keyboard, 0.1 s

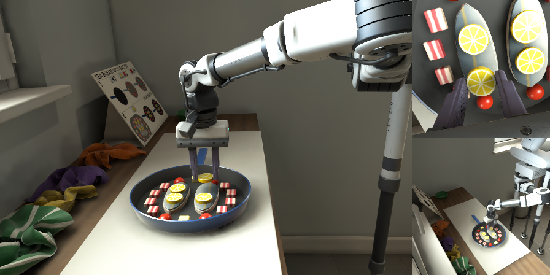R -21 320 696, 0 100 0, -99 0 10, 35. Base. Camera 391, -2 31 95, 100 6 0

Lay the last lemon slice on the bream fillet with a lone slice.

> f4 x1
